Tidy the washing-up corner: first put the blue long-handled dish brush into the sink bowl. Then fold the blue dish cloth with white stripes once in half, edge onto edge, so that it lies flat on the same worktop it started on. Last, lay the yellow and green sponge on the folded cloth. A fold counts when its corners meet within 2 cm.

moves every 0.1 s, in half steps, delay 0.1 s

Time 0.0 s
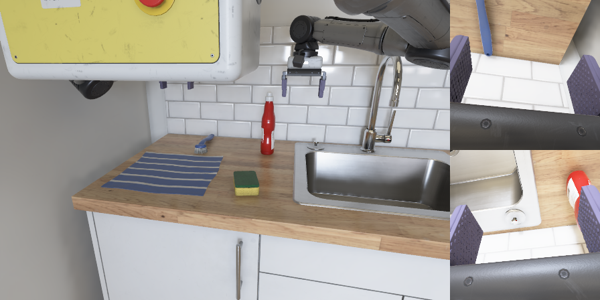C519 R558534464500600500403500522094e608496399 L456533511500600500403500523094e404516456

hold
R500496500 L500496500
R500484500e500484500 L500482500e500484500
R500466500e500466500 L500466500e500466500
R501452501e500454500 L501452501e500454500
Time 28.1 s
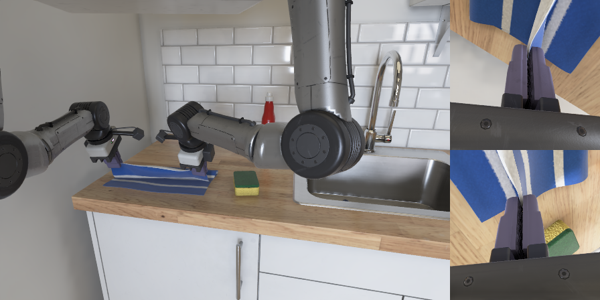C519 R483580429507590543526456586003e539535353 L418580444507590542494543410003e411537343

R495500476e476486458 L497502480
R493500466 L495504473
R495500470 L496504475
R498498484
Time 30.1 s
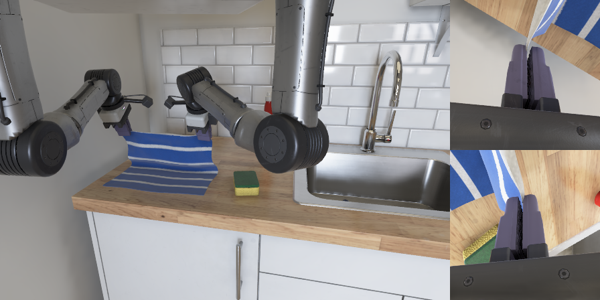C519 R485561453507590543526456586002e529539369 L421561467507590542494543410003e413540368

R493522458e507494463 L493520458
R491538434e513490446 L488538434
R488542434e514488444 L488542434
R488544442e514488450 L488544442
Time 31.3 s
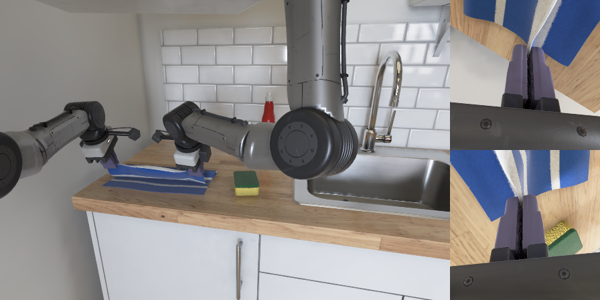C519 R480580427507590543526456586002e534533349 L416580441507590542494543410003e410537340

hold
hold
R500512492 L498512490
R498524484 L497524480
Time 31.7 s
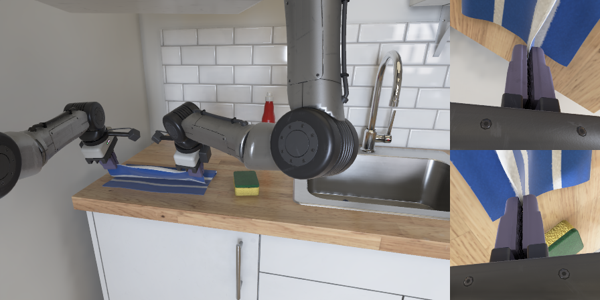C519 R480580427507590543526456586002e534533349 L416580442507590542494543410003e410537340

R497530477 L496530475
R495528479e491492480 L496528475e491494478
R497526480e479488472 L497526477
R497526480500500500519e482490475 L497524477500500500519
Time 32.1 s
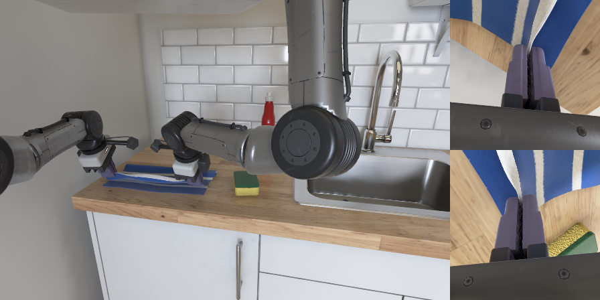C519 R480586424507590543526456586002e534532347 L416585437507590542494543410003e409535336

R498514487 L498516484
L500504494
R499498499 L499498499
R499498499 L499498499
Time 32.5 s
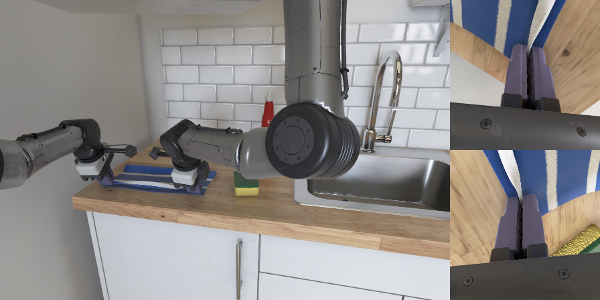C519 R479589421507590543526456586008e531531343 L415588434507590542494543410012e408535333

R500498497
L500498500
hold
hold
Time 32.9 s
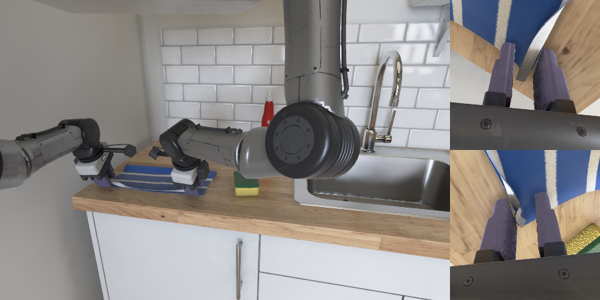C519 R479589421507590543526456586021e531531343 L415588434507590542494543410022e408535333

hold
hold
R498490496 L500490494
R498478490 L498478490
R498464487 L498464487
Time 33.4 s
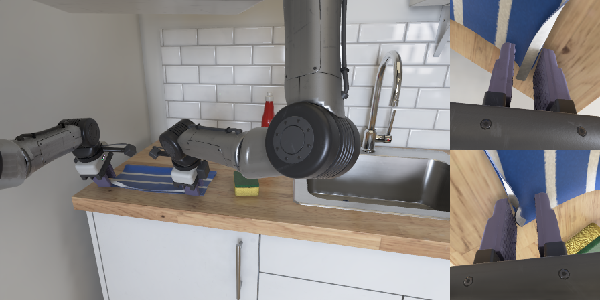C519 R479587420507590543526456586021e531530342 L415587433507590542494543410022e408534332

R501456490500500500540 L498456490500500500532
R508458497499492499540e515496495 L495456490500498500500
R517466502496482496540e533504509 L493462490
R521480506494472495540 L494476492500496500500
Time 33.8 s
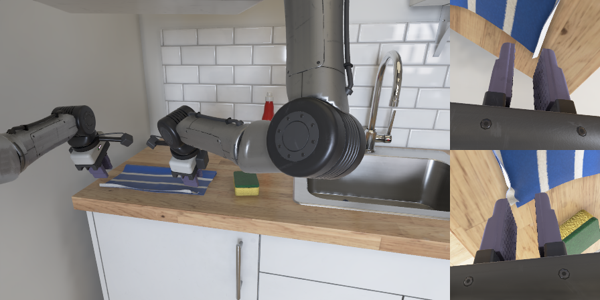C519 R480579418506590543522457588021e534529340 L414578430507590542495543410027e408533329

R520490505493466493540 L496488496500494500500
R520496505493464493540 L497494497500494500500
R520498505493462493540 L496494499500494500500
R521500506493462493537e553508540 L494494497500494500500
